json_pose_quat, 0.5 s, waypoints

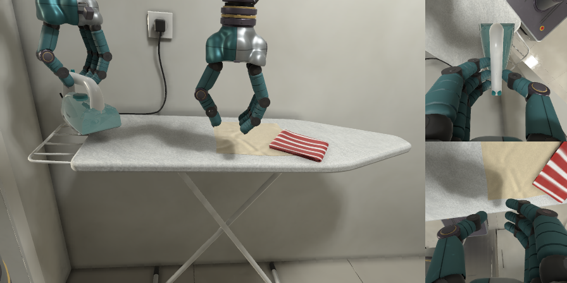R 530 490 999, 2 0 -100, 99 -13 2, 48, tips 0 -39 231, 37 37 235, 0 37 235, -37 37 235. L 99 626 1060, -1 -1 -100, -76 -65 1, 23, tips 0 28 231, 37 -23 234, 0 -24 234, -37 -24 234. Camera 392 -201 1262, 12 89 -43, 99 -10 7
{"right": {"position": [0.530, 0.490, 0.999], "rotation": [0.009, 0.750, 0.661, 0.008], "gripper": 0.048, "thumb": [0.000, -0.039, 0.231], "index": [0.037, 0.037, 0.235], "middle": [0.000, 0.037, 0.235], "ring": [-0.037, 0.037, 0.235]}, "left": {"position": [0.099, 0.626, 1.060], "rotation": [0.007, 0.909, -0.416, -0.001], "gripper": 0.023, "thumb": [0.000, 0.028, 0.231], "index": [0.037, -0.023, 0.234], "middle": [0.000, -0.024, 0.234], "ring": [-0.037, -0.024, 0.234]}}

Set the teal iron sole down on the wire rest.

{"right": {"gripper": 0.049, "thumb": [0.000, -0.040, 0.232], "index": [0.037, 0.038, 0.235], "middle": [0.000, 0.038, 0.235], "ring": [-0.037, 0.038, 0.235]}, "left": {"position": [0.045, 0.620, 1.050], "rotation": [0.006, 0.754, -0.657, 0.001], "gripper": 0.008, "thumb": [0.000, 0.012, 0.225], "index": [0.037, -0.015, 0.231], "middle": [0.000, -0.015, 0.231], "ring": [-0.037, -0.015, 0.231]}}
